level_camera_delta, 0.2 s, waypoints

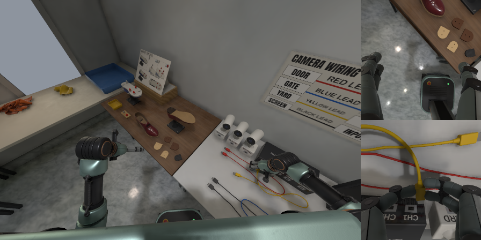R 454 736 240, 2 99 17, -87 -6 49, 10, tips 0 -15 129, 12 12 132, -12 12 131. L -270 551 277, -2 91 42, 100 0 6, 126, tips 0 75 145, 12 -74 147, -12 -74 147. Base. Camera 786, 0 76 66, 100 0 0

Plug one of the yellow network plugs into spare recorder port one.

R515511509501522500490t500511494i500491495m500492496 L500500500499500501500i500500500m500500500 B500500501
